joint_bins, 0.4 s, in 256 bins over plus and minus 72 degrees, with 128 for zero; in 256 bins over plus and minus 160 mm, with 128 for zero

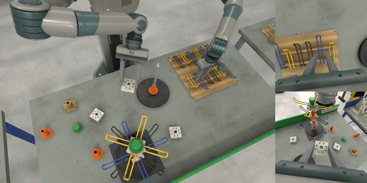R joints 114 22 -110 120 -102 92 -48, 590 -133 261, 45 -32 -84, -58 -82 0, 57. L joints 81 52 -95 102 -98 79 50, 593 325 51, 0 0 -100, 0 -100 0, 38. Torso joints 723. Base. Camera 975 -267 944, -43 20 -88, 40 92 1

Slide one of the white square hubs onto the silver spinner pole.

132 112 139 123 134 126 117 94 128 128 128 128 128 128 128 75 128 128 128 128
